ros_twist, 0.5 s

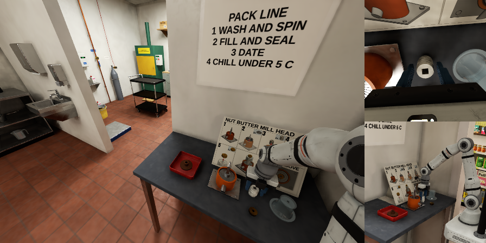R 458 44 35, 0 0 -100, 0 -100 0, 50. Base. Camera 4 192 609, 76 40 -51, 47 -89 0

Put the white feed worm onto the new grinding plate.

twist: {linear: {x: 0.002, y: 0.000, z: -0.027}, angular: {x: 0.00, y: 0.00, z: 0.00}}
gripper: {position: 0.043}
cmd_vel: {linear: {x: 0.000, y: 0.000}, angular: {z: 0.000}}
